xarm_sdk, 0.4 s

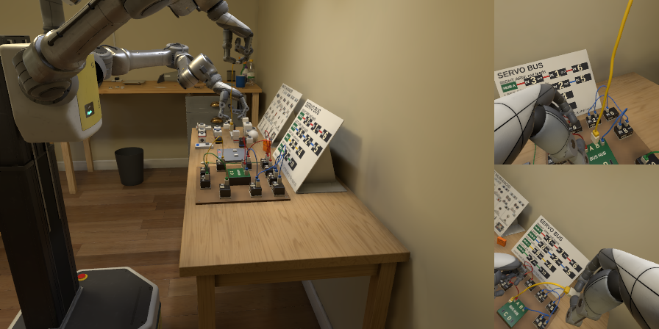R 594 -53 1205, 0 1 -100, 98 22 0, 0, tips 18 40 121, 19 63 123, 7 49 68, -11 46 60. L 592 78 997, 0 -42 -91, -100 0 0, 15, tips 16 -28 122, 18 -73 124, 7 -47 80, -11 -43 71. Base. Camera 488 -1171 1285, 12 93 -35, 99 -12 1
right.set_servo_cartesian([594.3, -53.5, 1204.7, -179.9, -0.7, 102.7])
right.set_gripper_position(1)
right.move_thumb(18.0, 39.8, 121.4)
right.move_index(19.0, 63.3, 122.5)
right.move_middle(7.1, 49.0, 67.9)
right.move_ring(-11.0, 46.2, 60.2)
left.set_servo_cartesian([592.3, 77.8, 996.9, 179.8, -24.6, -90.0])
left.set_gripper_position(127)
left.move_thumb(16.0, -28.4, 122.2)
left.move_index(17.8, -73.1, 123.5)
left.move_middle(6.9, -46.9, 79.9)
left.move_ring(-11.1, -43.2, 70.9)
base.move(0.0, 0.0, 0.0)

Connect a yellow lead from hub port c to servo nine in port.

right.set_servo_cartesian([594.9, -52.1, 1204.5, -180.2, -0.4, 93.0])
right.set_gripper_position(0)
right.move_thumb(23.1, 58.2, 113.1)
right.move_index(21.7, 47.2, 113.4)
right.move_middle(7.1, 49.1, 68.0)
right.move_ring(-10.9, 45.7, 60.3)
left.set_servo_cartesian([590.9, 56.6, 992.0, 180.3, -24.7, -90.2])
left.move_thumb(16.2, -28.7, 122.2)
left.move_index(18.0, -72.6, 123.4)
left.move_middle(6.2, -47.4, 79.3)
left.move_ring(-11.1, -43.2, 70.2)
base.move(0.1, -0.1, 0.0)
